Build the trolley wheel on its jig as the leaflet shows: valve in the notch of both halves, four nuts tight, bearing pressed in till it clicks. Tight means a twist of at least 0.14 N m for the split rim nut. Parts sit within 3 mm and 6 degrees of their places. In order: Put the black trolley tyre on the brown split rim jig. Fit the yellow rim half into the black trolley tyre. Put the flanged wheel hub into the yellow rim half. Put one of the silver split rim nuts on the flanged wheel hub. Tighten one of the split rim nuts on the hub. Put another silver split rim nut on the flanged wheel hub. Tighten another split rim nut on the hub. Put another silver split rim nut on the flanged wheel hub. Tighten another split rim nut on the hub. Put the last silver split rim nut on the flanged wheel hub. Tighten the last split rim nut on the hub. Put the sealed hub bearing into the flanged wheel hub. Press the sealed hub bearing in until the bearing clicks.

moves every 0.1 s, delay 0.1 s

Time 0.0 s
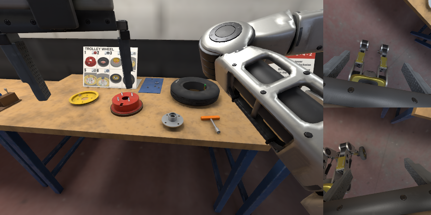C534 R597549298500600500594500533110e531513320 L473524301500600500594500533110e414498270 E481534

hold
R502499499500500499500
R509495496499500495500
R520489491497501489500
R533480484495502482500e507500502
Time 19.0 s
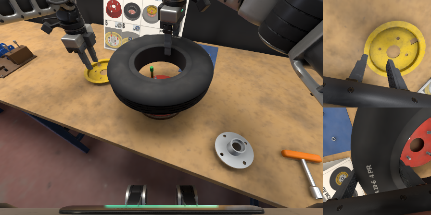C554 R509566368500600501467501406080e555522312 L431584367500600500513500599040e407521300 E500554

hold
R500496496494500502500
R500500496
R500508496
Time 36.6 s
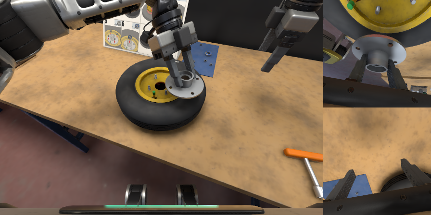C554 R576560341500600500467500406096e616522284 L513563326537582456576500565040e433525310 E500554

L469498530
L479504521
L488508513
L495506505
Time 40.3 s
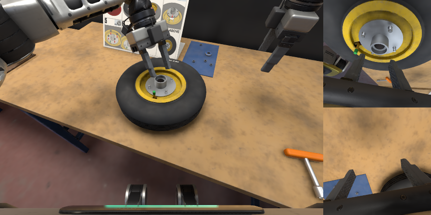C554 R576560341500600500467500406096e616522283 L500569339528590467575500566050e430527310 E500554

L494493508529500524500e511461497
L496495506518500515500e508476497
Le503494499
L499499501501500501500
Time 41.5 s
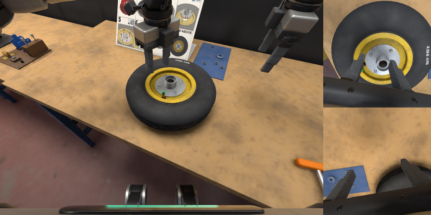C554 R576560341500600500467500405096e616523284 L498567341500600500575500566050e434513309 E500554

R499499500 B500500566
R499500500 L499500500 B500500572
B500500576
R499500500 B500500578
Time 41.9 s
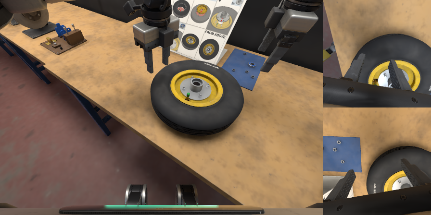C554 R575560341500600500468500405096e616523284 L498567341500600500575500566050e433513309 E500554

B500500579
B500500578
B500500575
B500500571
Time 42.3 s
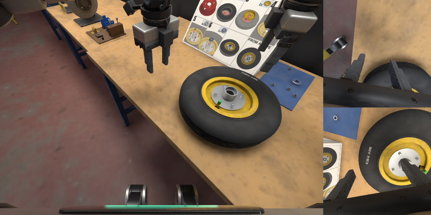C554 R575560341500600500468500405096e616523284 L498567341500600500575500566050e433513309 E500554

B500500565
B500500557
B500500547
R501500499 B500500537
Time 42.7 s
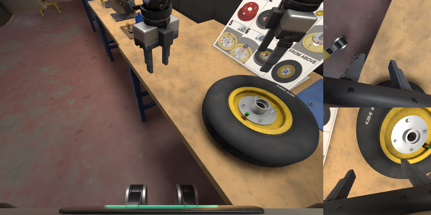C554 R575560341500600500468500405096e616523284 L498567341500600500575500566050e433513309 E500554

L501500500 B500500526
B500500515
R502500500 L502500500
L501500500
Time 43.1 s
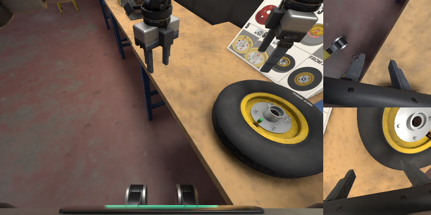C554 R576560341500600500468500405096e616523284 L498567341500600500575500566050e434513309 E500554

hold
hold
hold
E493501
E470501
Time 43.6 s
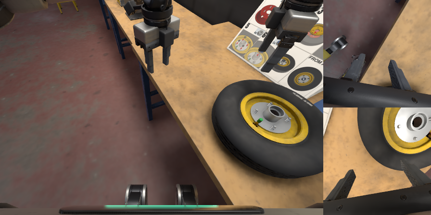C554 R576560341500600500468500405096e616523284 L498567341500600500575500566050e434513309 E500554

E438500
E409500
E396500
E404500
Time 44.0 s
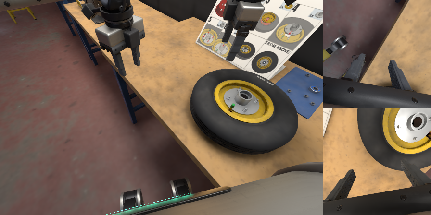C554 R538560359500600500499500400096e595523317 L464567335500600500550500586050e414513284 E481554

E433500
hold
hold
hold
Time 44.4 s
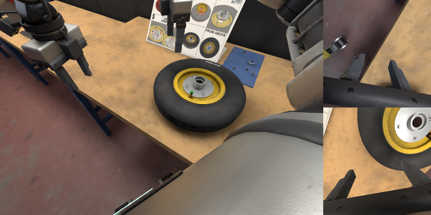C554 R509560364500600500522500402096e573523336 L443567324500600500529500596050e405513262 E468554

hold
hold
hold
R509503503500495500460
R521507506500490500460
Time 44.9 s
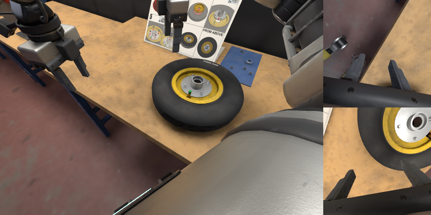C554 R510560365500600500525500403096e574523336 L442567324500600500529500596050e405513262 E468554

R534512509500482500460
R543515512500475500500
R549517514500469500500
R552518515500465500500
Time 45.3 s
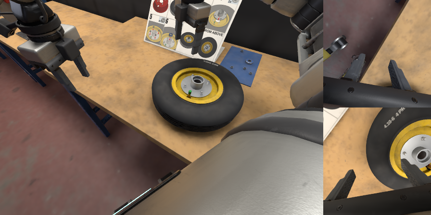C554 R527566370500600500557501418084e586526331 L442567324500600500529500596050e405513262 E468554

R553519515500462500460
R554519515500461499468
R554518515500460499500
R553518514500460500500
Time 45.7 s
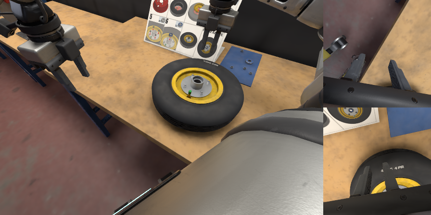C554 R547573375500600500589500455024e595528324 L442567324500600500529500596050e405513262 E468554

R553518515500461500500
R553518515500463499500
R550518514500467499500
R545516512500472500500
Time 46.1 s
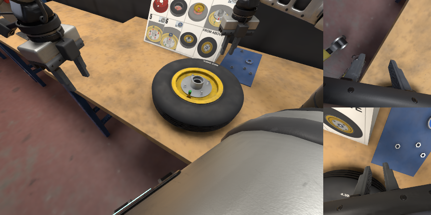C554 R572582383500600499599500514024e602529317 L442567324500600500529500596050e405513262 E468554

R535512510501480500500
R523508507501487499500
R511504503
R503501501500498500500
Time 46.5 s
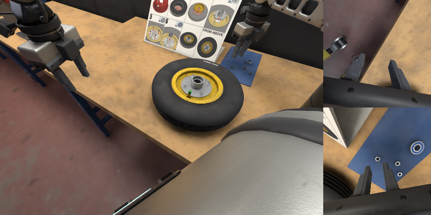C554 R583586386500600500594500534024e603529316 L442567324500600500529500596050e405513262 E468554

hold
hold
R499510500500498500500
R499521499500496500500
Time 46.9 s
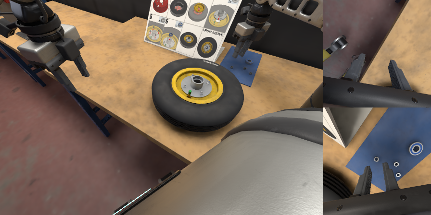C554 R583587386500600500593500536024e603529317 L442567324500600500529500596050e405513262 E468554

R499528498500495500500
R498528498500495500500
R499523499
R500516500
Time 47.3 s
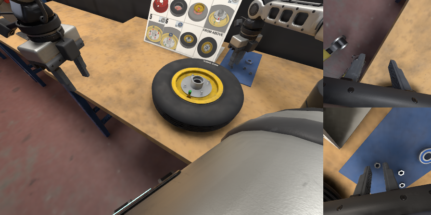C554 R583599385500600500591500542024e602531317 L442567324500600500529500596050e405513262 E468554

R501508500
R500503500
hold
hold
R500500500500499500476
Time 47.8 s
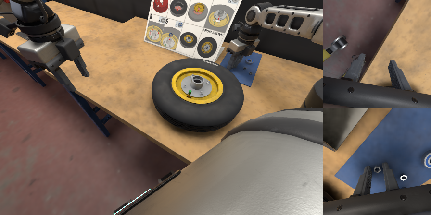C554 R583601385500600500591500542024e602532317 L442567324500600500529500596050e405513262 E468554

hold
hold
hold
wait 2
R500488500500498500500
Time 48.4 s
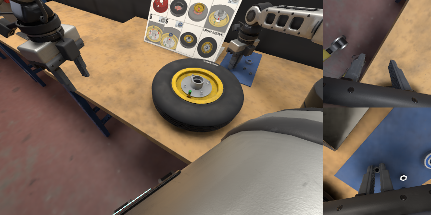C554 R583601385500600500591500542012e602532317 L442567324500600500529500596050e405513262 E468554

R499476500500493500500
R497465499500478500500
R494461497500462500500
R487464494500455500500
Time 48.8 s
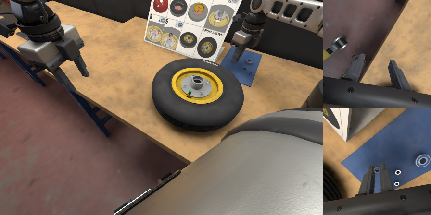C554 R582590385500600500579500562012e603530316 L442567324500600500529500596050e405513262 E468554

R481471492500454500500
R476479488500454499500
R474487484500453500500
R475491480500453500500
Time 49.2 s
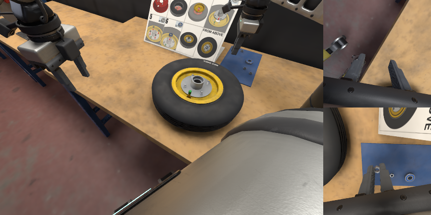C554 R573578381500600501521499598012e604529315 L442567324500600500529500596050e405513262 E468554

R477493478499454500500
R478494477499454500500
R479495476499454500500
R480496476500454500500
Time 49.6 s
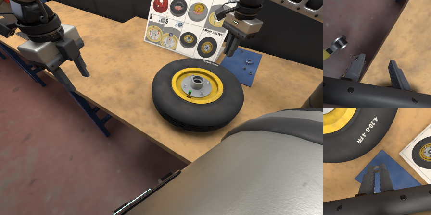C554 R564575371500600500454500589012e606528313 L442567324500600500529500596050e405513262 E468554

R480496475500454501500
R480496474499454500500
R480496473499453500500
R480496473499453500500
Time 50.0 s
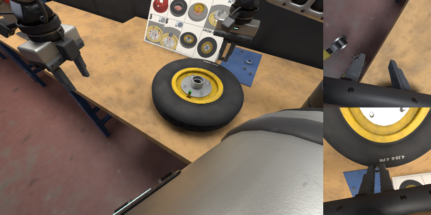C554 R554573358500600500405500530012e607527311 L442567324500600500529500596050e405513262 E468554

R480496472500454500500
R478498469500454500500
R477501469499456501500
R482507475499464501500
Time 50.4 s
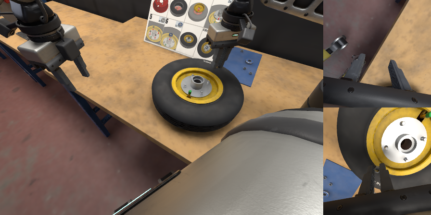C554 R545573345500600500407500464012e607527311 L442567324500600500529500596050e405513262 E468554

R488511483500473500500
R494508491500485500500
hold
R500501500
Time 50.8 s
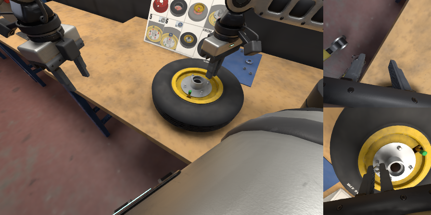C554 R542576341500600500419500441012e607527311 L442567324500600500529500596050e405513262 E468554

hold
R500501501500500500500
R500503500500494500500
R500507500500488500500
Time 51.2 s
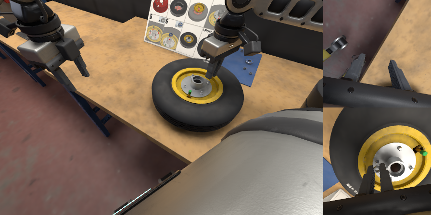C554 R542576341500600500421500438012e607527311 L442567324500600500529500596050e405513262 E468554

R500509500500487500500
R500510500500488500500
R500510499500493500500
R500510499
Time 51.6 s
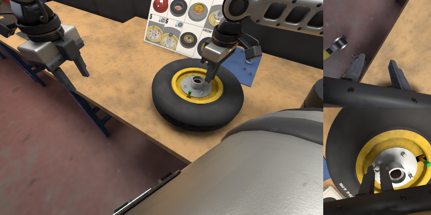C554 R542580341500600500432500426012e607528311 L442567324500600500529500596050e405513262 E468554

R500509500
R500507500
R500503500
hold
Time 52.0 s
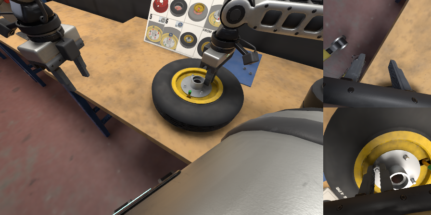C554 R542583341500600500432500426012e607528311 L442567324500600500529500596050e405513262 E468554

hold
R500502500500524500500
R500502500500548500500
R500502500500558500500
R500502500500559500500
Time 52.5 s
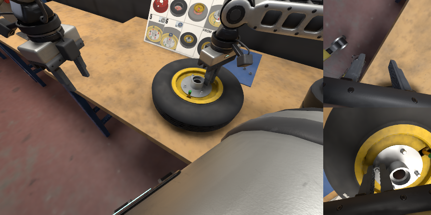C554 R542583341500600500407500463012e607528311 L442567324500600500529500596050e405513262 E468554

R500502500500560500500
R500502500500560500500
R500502500500560500500
R500502500500560500500
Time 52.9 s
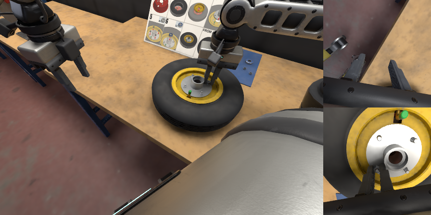C554 R542583341500600500412500547012e607528311 L442567324500600500529500596050e405513262 E468554

R500502500500560500500
R500502500500559500500
R500502500500559500500
R500502500500560501500
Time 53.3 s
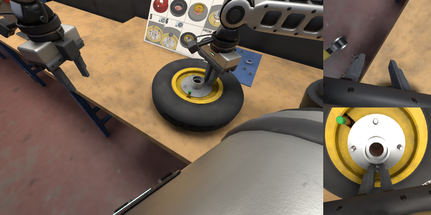C554 R542583341500600500469500595012e607528311 L442567324500600500529500596050e405513262 E468554

R500502500500560501500
R500502500500560500500
R500502500500560500500
R500502500500560500500
